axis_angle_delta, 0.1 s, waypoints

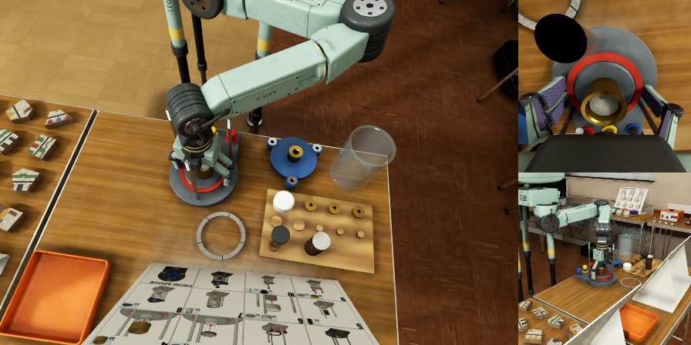R 583 24 796, 0 0 -100, -14 -99 0, 113. Base. Camera 883 134 1457, -43 4 -90, -8 99 8

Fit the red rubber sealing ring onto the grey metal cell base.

position: 0.0 0.0 -0.7; gripper: 10.7
base: 0.0 0.0 0.0
